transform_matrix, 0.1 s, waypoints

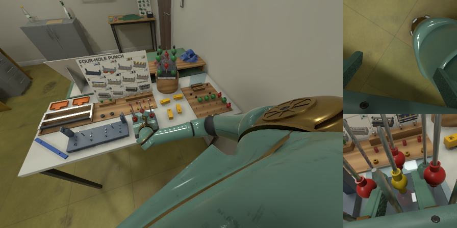R 532 -175 874, 85 -32 -41, -35 -94 0, 36. L 97 335 749, 0 0 -100, 0 -100 0, 110. Base. Head -38 51. Camera 109 -47 1418, 49 -39 -78, -62 -79 0
right matrix: 0.383 -0.351 0.855 0.532 -0.148 -0.936 -0.319 -0.175 0.912 -0.005 -0.410 0.874; gripper: 0.036
left matrix: 1.000 0.000 -0.001 0.097 0.000 -1.000 0.000 0.335 -0.001 0.000 -1.000 0.749; gripper: 0.110
base: 0.000 0.000 0.000
head: -0.666 0.892

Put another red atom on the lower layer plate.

right matrix: 0.380 -0.350 0.856 0.530 -0.144 -0.937 -0.319 -0.179 0.914 -0.002 -0.406 0.970
left matrix: 1.000 0.000 -0.001 0.097 0.000 -1.000 0.000 0.336 -0.001 0.000 -1.000 0.750
head: -0.664 0.892
